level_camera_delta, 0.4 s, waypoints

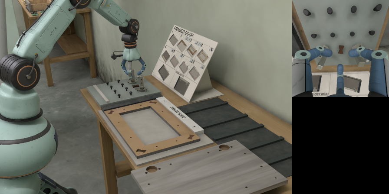R -99 635 1668, 0 100 0, 17 0 99, 45, tips 0 -31 133, 26 15 133, -26 15 133. Base. Camera 699, -2 41 91, 100 5 0

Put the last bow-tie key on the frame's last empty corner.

R504565505500498500501t500500500i499500500m501500500 B500500500
